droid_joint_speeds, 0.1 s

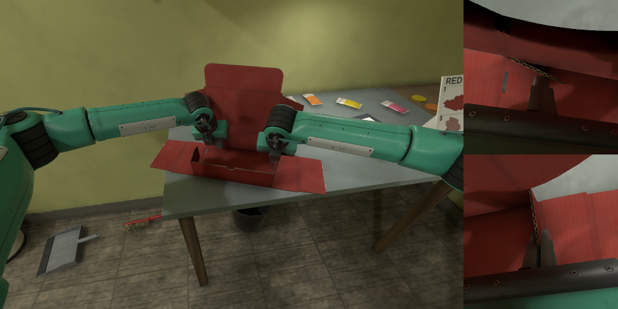R joints 86 28 -93 98 -118 82 -99, 661 -91 37, 40 -6 -91, -13 -99 1, 2. L joints 86 32 -94 89 -107 62 -122, 713 99 36, 37 -21 -90, -11 -98 18, 0. Torso joints 529. Base. Head 5 43. Camera 137 6 526, 73 6 -68, 8 -100 0

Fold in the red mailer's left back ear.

[0.00, 0.01, 0.00, -0.01, 0.00, -0.01, -0.01, 0.97, 0.29, 0.08, 0.05, 0.22, 0.26, 0.49, 0.02, 0.68, 0.000, 0.000, 0.000, 0.00, 0.00, 0.00]
